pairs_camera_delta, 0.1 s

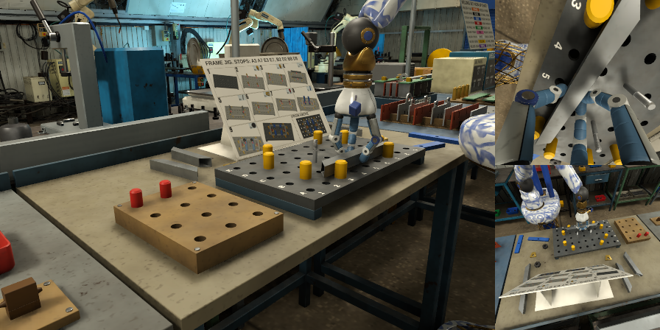R 236 -24 874, 1 96 28, -69 -19 70, 16, tips 0 -26 146, 7 9 142, -5 9 142. Base. Camera 298, -2 -96 -29

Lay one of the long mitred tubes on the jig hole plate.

position x=+1 y=+0 z=+0 rotation rx=+0.0 ry=+0.0 rz=-0.2 grip=-14 thumb thumb_x=+0 thumb_y=+24 thumb_z=-11 index index_x=-14 index_y=-14 index_z=-12 middle middle_x=+14 middle_y=-17 middle_z=-13 | base forward=+0 left=+0 turn_left=+0.0
